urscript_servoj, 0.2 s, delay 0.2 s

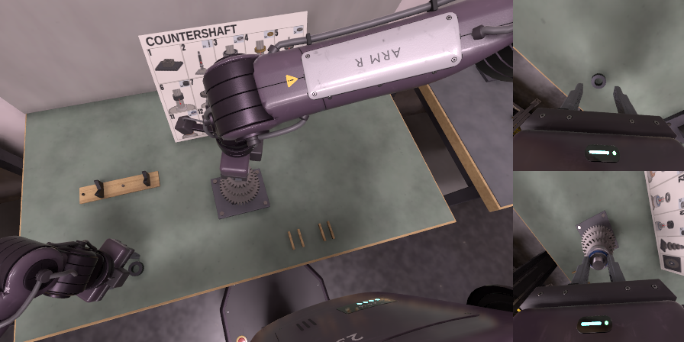R joints 116 0 -110 94 -68 24 -66, 419 64 1062, 0 0 -100, 94 -35 0, 32. L joints 110 96 -133 126 -72 -15 -14, 290 375 915, 0 -1 -100, 73 -68 0, 57. Torso joints 804. Base. Camera 222 103 1577, 33 -13 -94, -26 -96 5
servoj([2.0212, 0.0068, -1.9224, 1.6470, -1.1898, 0.4251, -1.1438]) # right
rq_move(180) # right
servoj([1.9174, 1.6716, -2.3157, 2.2059, -1.2587, -0.2583, -0.2458]) # left
rq_move(122) # left
set_torso([0.804])
set_base([0.000, 0.000, 0.0000])

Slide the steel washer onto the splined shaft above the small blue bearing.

servoj([2.0225, -0.0008, -1.9246, 1.6433, -1.1922, 0.4214, -1.1420]) # right
rq_move(129) # right
set_base([0.000, 0.000, -0.0001])
